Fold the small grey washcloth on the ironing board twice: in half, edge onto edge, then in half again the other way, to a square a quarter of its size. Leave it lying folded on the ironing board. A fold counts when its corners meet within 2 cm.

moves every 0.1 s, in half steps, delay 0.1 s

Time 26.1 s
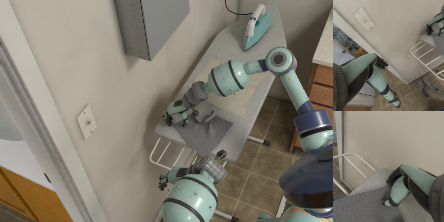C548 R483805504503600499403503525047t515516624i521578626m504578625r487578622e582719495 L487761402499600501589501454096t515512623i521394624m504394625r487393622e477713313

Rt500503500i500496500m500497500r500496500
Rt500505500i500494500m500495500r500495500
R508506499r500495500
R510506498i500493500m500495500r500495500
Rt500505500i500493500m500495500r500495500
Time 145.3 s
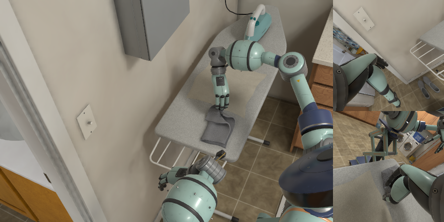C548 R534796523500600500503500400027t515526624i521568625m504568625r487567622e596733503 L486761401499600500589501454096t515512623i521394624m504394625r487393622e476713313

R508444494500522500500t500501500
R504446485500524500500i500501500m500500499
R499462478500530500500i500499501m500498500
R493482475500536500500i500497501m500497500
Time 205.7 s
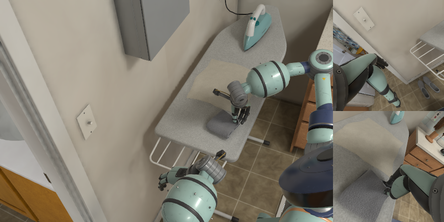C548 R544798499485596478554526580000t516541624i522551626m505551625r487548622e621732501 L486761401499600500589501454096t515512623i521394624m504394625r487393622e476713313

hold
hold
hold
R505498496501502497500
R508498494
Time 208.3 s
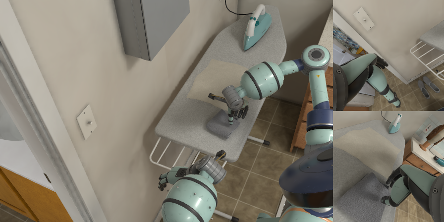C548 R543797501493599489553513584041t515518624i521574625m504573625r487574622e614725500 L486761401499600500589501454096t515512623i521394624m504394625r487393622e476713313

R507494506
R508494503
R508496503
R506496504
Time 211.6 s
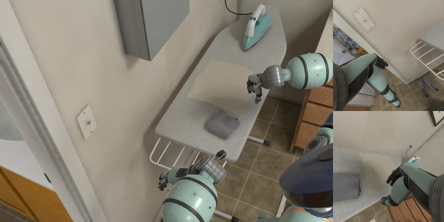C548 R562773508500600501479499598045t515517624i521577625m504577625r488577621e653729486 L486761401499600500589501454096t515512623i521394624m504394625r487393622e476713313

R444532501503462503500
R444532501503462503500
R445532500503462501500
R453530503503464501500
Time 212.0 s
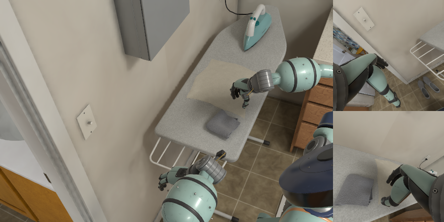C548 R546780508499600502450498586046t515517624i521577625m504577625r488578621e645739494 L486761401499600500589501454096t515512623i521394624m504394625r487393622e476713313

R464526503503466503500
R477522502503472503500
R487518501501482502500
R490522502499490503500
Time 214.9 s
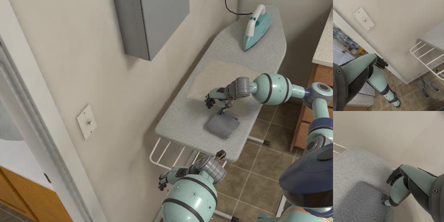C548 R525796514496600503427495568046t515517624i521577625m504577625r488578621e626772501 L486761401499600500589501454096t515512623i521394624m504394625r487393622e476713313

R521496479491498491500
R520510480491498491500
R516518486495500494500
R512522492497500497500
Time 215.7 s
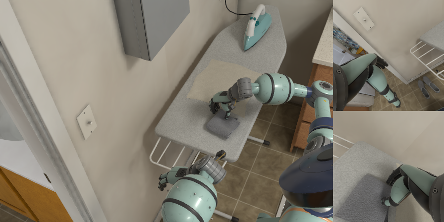C548 R529799509503600497426504567046t515517624i521577625m504578625r488578621e628770501 L486761401499600500589501454096t515512623i521394624m504394625r487393622e476713313

hold
Rt500502500i500499500m500499500r500499500
R503498503t500506500i500495500m500495500r500495500
Rt500509500i500492500m500492500r500492500
R503500503t500511500i500490500m500490500r500490500
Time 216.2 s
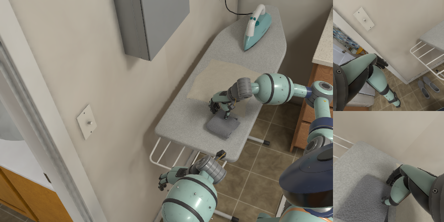C548 R529799510503600497426504567039t515520624i521574625m504575625r488575621e628771501 L486761401499600500589501454096t515512623i521394624m504394625r487393622e476713313

R503500503t500511500i500489500m500489500r500489500
R503498501t500502500i500499500m500499500r500495500
R503498501t501512496i499493498m500496499r500495500
Rt502524491i499487496m500493498r500495500
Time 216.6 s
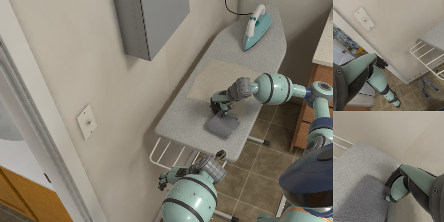C548 R528799510503600497426504567021t515530624i521566625m504566625r488565621e627771501 L486761401499600500589501454096t515512623i521394624m504394625r487393622e476713313

R503500503t503530487i499482494m500489496
Rt502521491
R503498503i500488496m500495499r500498500
R503498503t502515494m500497500r500498500
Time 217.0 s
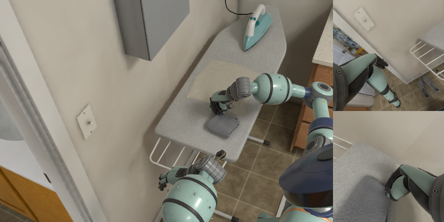C548 R528799510503600497426504567000t516544620i520559623m504558622r488560621e627772501 L486761401499600500589501454096t515512623i521394624m504394625r487393622e476713313

R503498501t501513495i500489497r500497500
R503498501t500509497i499491498r500497500
Rt500505498i499493498m501499500r500497500
Rt499502500i500495499m500500501
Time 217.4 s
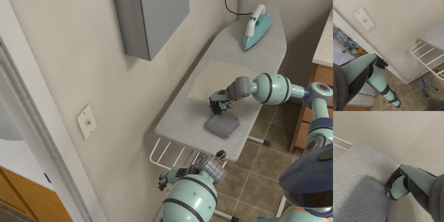C548 R527799511503600497426504567000t517543621i521559624m504557623r488557621e626772501 L486761401499600500589501454096t515512623i521394624m504394625r487393622e476713313

Rt499500500i500496499r500498500
Rt499498501i500497500m500501501
Rt499497502i500498500
Rt499497502
Rt499498501r500499500
hold
R504500500t500499500r500498500
R503500503r500499500
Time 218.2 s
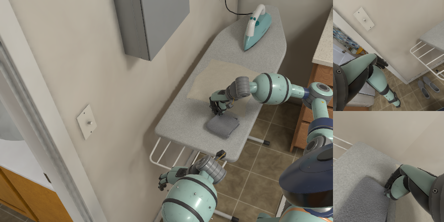C548 R527799511503600497426504567004t515538624i521557625m504558625r488553621e626772501 L486761401499600500589501454096t515512623i521394624m504394625r487393622e476713313

R502500504
R502500504t500499500
R500500504
R500498504
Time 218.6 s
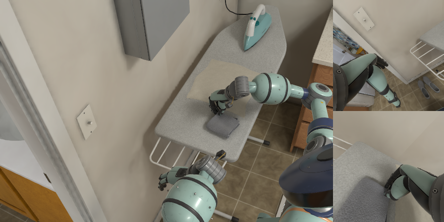C548 R527799512503600497426504567005t515537624i521557625m504558625r488553621e625773501 L486761401499600500589501454096t515512623i521394624m504394625r487393622e476713313

R502498504
hold
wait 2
R503500501t500499501i500502501m500501501r500502500
R500500504t500492501i500508501m500508501r500509501
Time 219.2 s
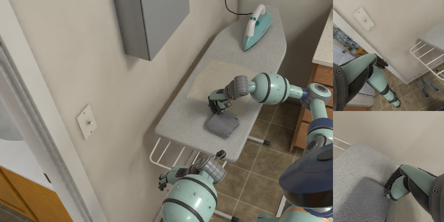C548 R526799512503600497426504567006t515537624i521557625m504558625r488553621e624774501 L486761401499600500589501454096t515512623i521394624m504394625r487393622e476713313

R498498505t500485500i500514500m500514500r500517501
R498498505t500485500i500514500m500513500r500519500
R498498505m500510500
R498498505t500495500i500505500r500507499
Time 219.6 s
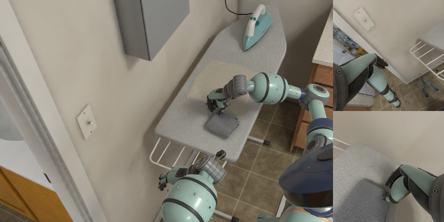C548 R525799513503600497426504567030t515524625i521570626m504570625r488568622e623775501 L486761401499600500589501454096t515512623i521394624m504394625r487393622e476713313

R498496505m500502500
R498496505
R498494505
R500492504
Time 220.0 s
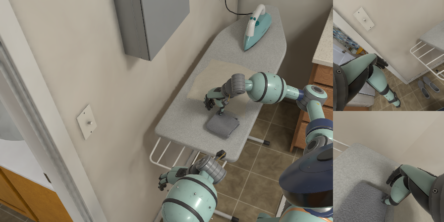C548 R523798515503600497426504567040t515520625i521574626m504574625r488575621e621776502 L486761401499600500589501454096t515512623i521394624m504394625r487393622e476713313

R502486504
R501482502
R503466501
R506450499
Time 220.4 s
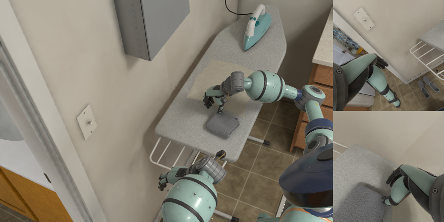C548 R522796516503600497426504567040t515520625i521575626m504574625r488575621e619776502 L486761401499600500589501454096t515512623i521394624m504394625r487393622e476713313

R514442498
R526444495500502500500
R549452491501508502500
R569460489501514502500
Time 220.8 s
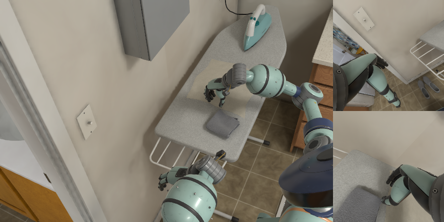C548 R525785515503600498426504568040t515520625i521575626m504574625r488575621e617773503 L486761401499600500589501454096t515512623i521394624m504394625r487393622e476713313

R589464489501518502500
R596468490503518501500e597400481
R578474489503514501500e592374470
R559478491503510501500e557390466
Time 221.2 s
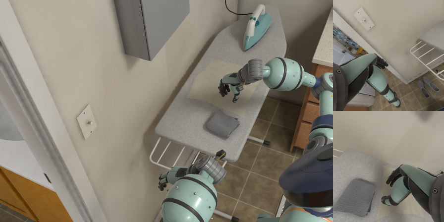C548 R540777513502600499435502576040t515520625i521575626m504574625r488575621e636755500 L486761402499600500589501454096t515512623i521394624m504394625r487393622e476713313

R550478493501506502500e535434471
R547482492501506502500
R554480493501508502500
R568474490503512501500
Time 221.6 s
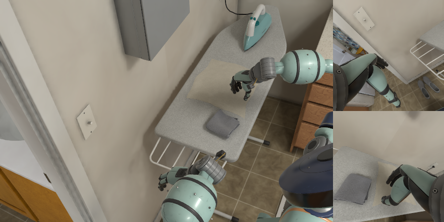C548 R549773511501600499439502579040t515520625i521575626m504574625r488575621e651732489 L486761401499600500589501454096t515512623i521394624m504394625r487393622e476713313

R563474489503510501500
R544482491501508502500
R524492496
L501500502
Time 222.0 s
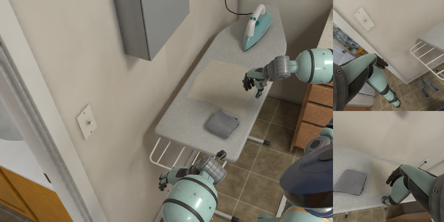C548 R561768509499600500446499584040t515520625i521575626m504574625r488575621e661725479 L487761401499600501589501454096t515512623i521394624m504394625r487393622e476713313

hold
hold
hold
hold
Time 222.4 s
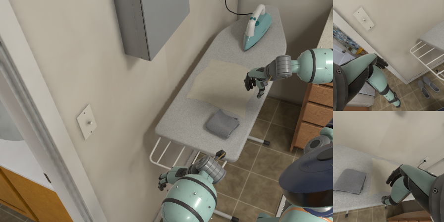C548 R561768509500600500446500584040t515520625i521575626m504574625r488575621e661725478 L486762402499600500589501454096t515512623i521394624m504394625r487393622e476713313

R484516503503500501500t500498500i500501500m500502500r500502500
R460534509505500502500t500495500i500505500m500505500r500505500
R443552510507498501500t500491500i500508500m500508500r500509500
R438558513508498503500t500491500i500508500m500508500r500508500
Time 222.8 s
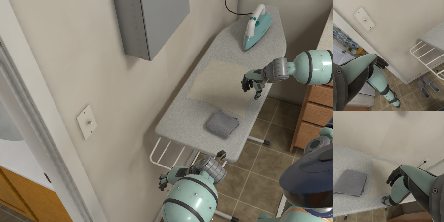C548 R559770510499600501447499584041t515519625i521575626m504575625r488576621e657726482 L487761401499600501589501454096t515512623i521394624m504394625r487393622e476713313

R443556510509500505500t500494500
R454550510509500505500
R468544506i500501500
R482538504
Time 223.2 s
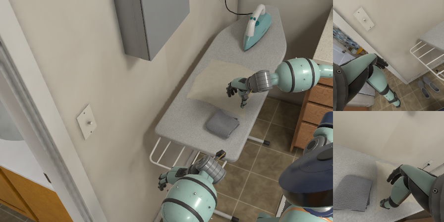C548 R545782513497600506446493584059t515510625i521583626m504584625r487584621e646738494 L486762402499600500589501454096t515512623i521394624m504394625r487393622e476713313

R495536502
R500536500
R504536498501500502500
R506532499
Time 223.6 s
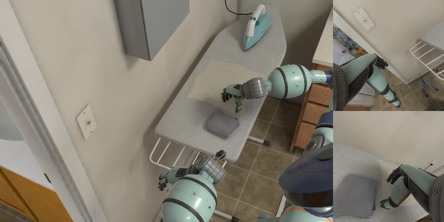C548 R540792513497600507446492584060t515509625i521584626m504584625r487584621e642745497 L486761401499600500589501454096t515512623i521394624m504394625r487393622e476713313

R507518501
hold
hold
hold
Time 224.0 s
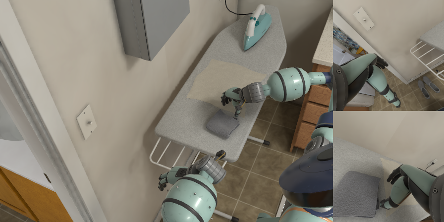C548 R540796513496600508446492584060t515509625i521584626m504584625r487584621e641745497 L486761402499600500589501454096t515512623i521394624m504394625r487393622e476713313

R506500499
hold
R504504498501500502500
R501506497
R501510497
R505510498501498502500
